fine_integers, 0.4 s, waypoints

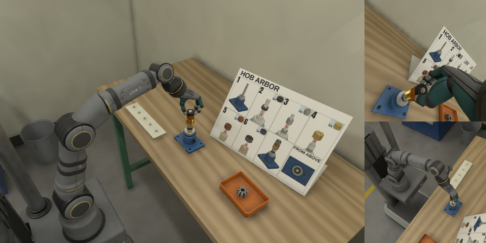R 535 17 161, 0 0 -100, 94 -34 0, 24, tips 13 20 104, 20 57 105, 5 57 105. Base. Camera 60 -607 781, 44 62 -65, 82 -57 1
53547,1748,16118,-25658,-18108,42,2394,1288,2048,10443,2046,5667,10528,538,5736,10546,0,0,0

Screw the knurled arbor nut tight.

53550,1806,16145,-28413,-13356,-1,893,1305,2750,10348,1922,5317,10442,518,5266,10363,73,-27,-10
